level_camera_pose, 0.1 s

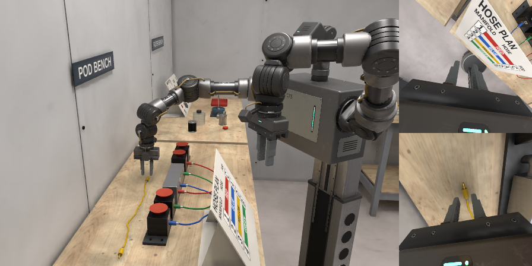R -240 687 1422, -3 100 0, 100 3 -1, 27. L 176 357 826, 0 100 0, -42 0 91, 28. Base. Camera 733, 0 33 94, 100 0 0
R440672605497600500600503499027 L544589457500600500458500591028 B500500500

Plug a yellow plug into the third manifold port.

R440673605497600500600503498027 L544589456
